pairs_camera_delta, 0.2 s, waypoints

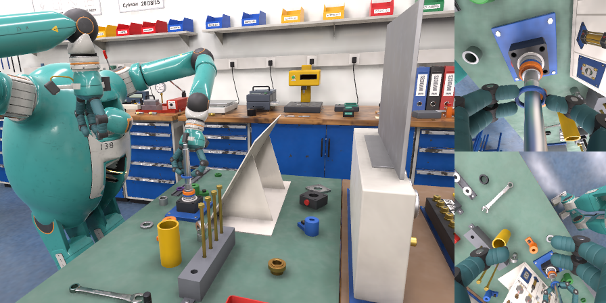R -297 -32 728, 3 96 27, -62 -19 76, 47, tips 0 -33 130, 12 31 131, -12 31 131. L -126 78 1011, -14 99 -8, 82 7 -56, 30, tips 0 26 130, 12 -20 130, -12 -22 131. Base. Camera 457, -4 -96 -26

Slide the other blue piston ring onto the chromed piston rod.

R: position x=+0 y=+0 z=+0 thumb thumb_x=+0 thumb_y=+1 thumb_z=+0 index index_x=+0 index_y=-1 index_z=+0 middle middle_x=+0 middle_y=+0 middle_z=+0 | L: position x=+1 y=+17 z=+5 rotation rx=-0.1 ry=+0.0 rz=-0.2 grip=-15 thumb thumb_x=+0 thumb_y=-6 thumb_z=-2 index index_x=+0 index_y=+4 index_z=-1 middle middle_x=+0 middle_y=+6 middle_z=-2 | base forward=+0 left=+0 turn_left=+0.0
